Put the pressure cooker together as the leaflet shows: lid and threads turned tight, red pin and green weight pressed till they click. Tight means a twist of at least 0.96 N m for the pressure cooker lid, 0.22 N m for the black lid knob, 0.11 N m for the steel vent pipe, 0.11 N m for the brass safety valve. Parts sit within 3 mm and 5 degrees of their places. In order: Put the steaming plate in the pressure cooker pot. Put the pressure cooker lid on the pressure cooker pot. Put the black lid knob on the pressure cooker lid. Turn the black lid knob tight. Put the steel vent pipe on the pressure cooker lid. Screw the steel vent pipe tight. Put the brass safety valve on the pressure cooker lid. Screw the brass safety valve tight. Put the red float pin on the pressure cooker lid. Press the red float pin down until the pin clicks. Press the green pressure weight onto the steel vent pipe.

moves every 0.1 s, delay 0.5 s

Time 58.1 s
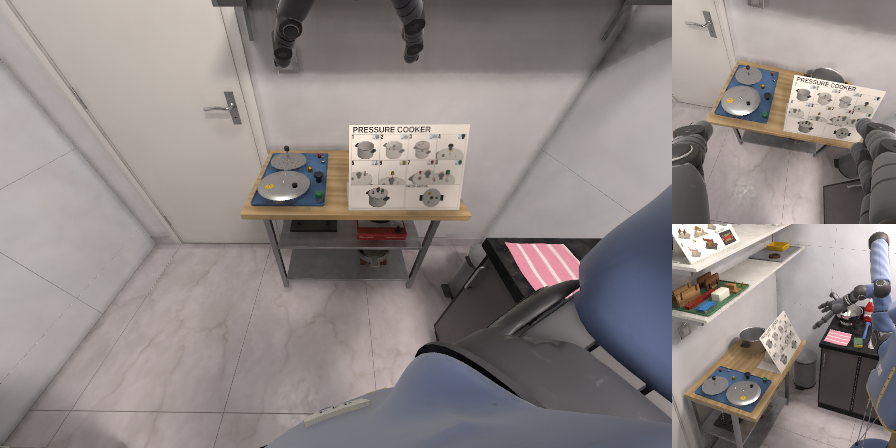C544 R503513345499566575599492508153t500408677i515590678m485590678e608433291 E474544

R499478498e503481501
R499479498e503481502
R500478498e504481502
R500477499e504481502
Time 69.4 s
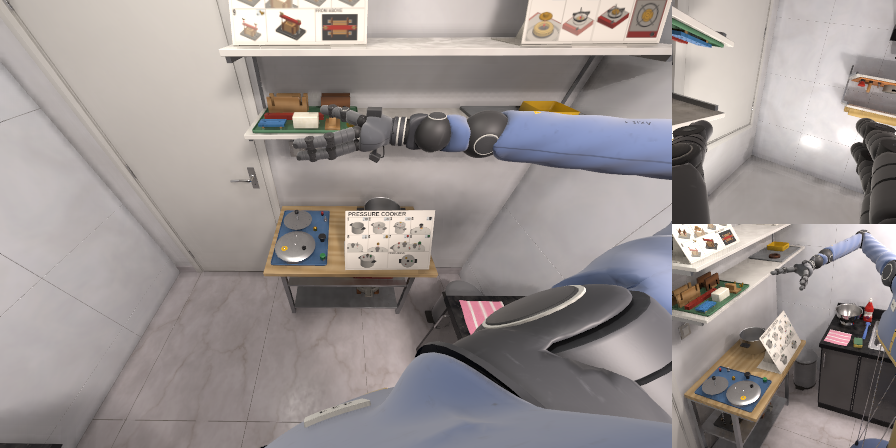C545 R487558385404506528472505404153t500408677i515590678m485590678e671546321 E474544

R498514515475507511500
R497516515474507512500
R496517515473507512500e495518506
R496518514473507513500e496516505
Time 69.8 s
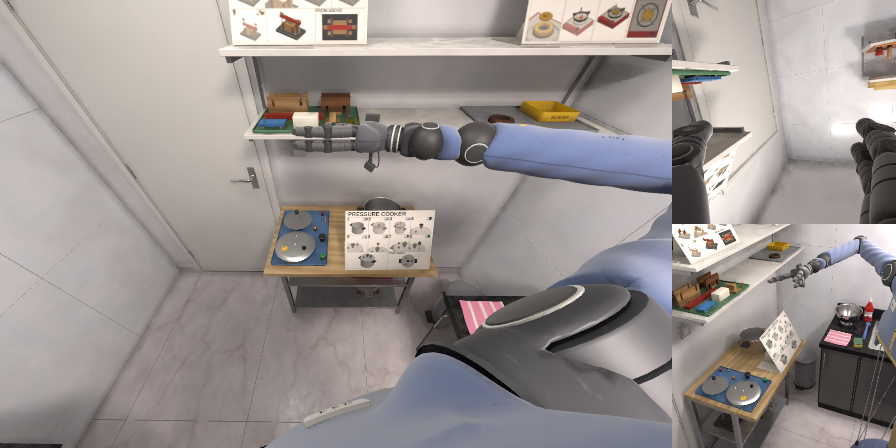C545 R487563392407505536465469412153t500408677i515590678m485590678e670556324 E474544

R496519513473507513500
R496522513473507514500
R496521512473507514500
R495522511472507514500
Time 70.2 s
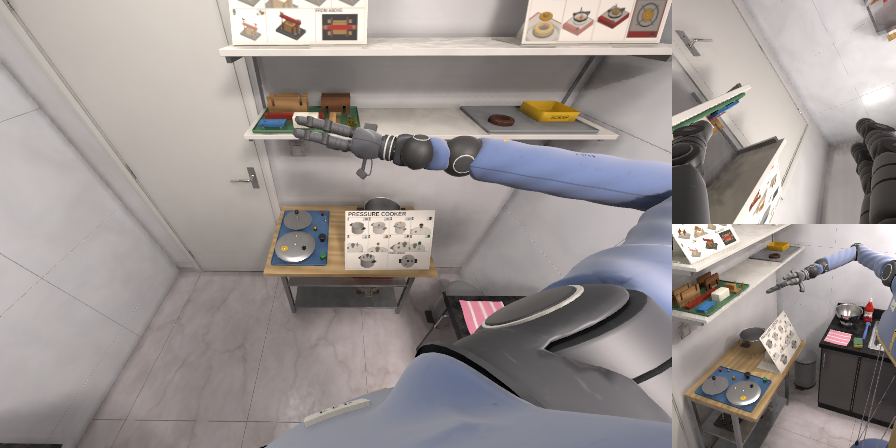C545 R487571399410504543466433435153t500408677i515590678m485590678e668567327 E474544

R494523511472508515500
R493523510473508515500e490524505
R492524509473507515500e492522504
R492523508474507516500e491521504
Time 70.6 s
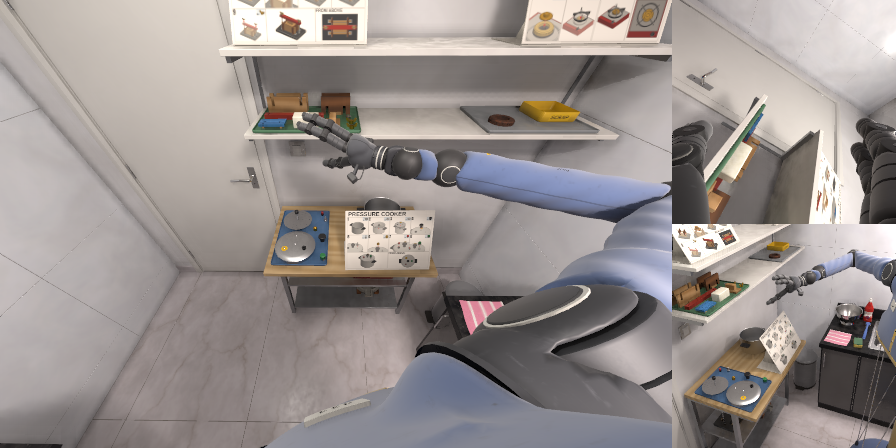C545 R486580406413505550477407470153t500408677i515590678m485590678e664578330 E474544

R492524506474508515500
R492523505475508515500
R490523504476507515500
R490523503477507515500e489521502
